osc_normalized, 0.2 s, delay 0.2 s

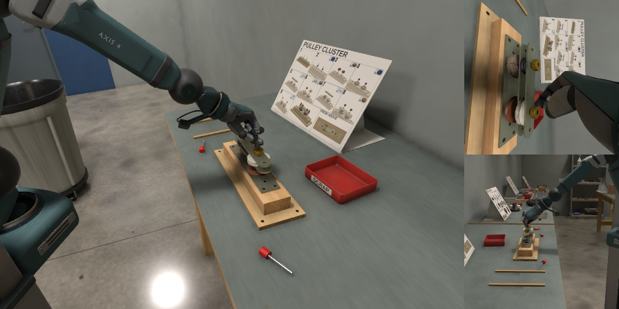R 338 -504 129, -22 -54 -81, 92 -38 1, 0, tips 10 58 114, 18 48 121, 7 46 63. Base. Camera -323 -593 505, 84 20 -51, 19 -98 -7

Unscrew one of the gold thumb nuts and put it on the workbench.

[0.000, 0.000, 0.000, 0.000, 0.000, 0.000, 0.40, 0.017, -0.097, 0.006, -0.007, 0.115, 0.004, 0.000, 0.004, 0.015, 0.000, 0.000, 0.000]
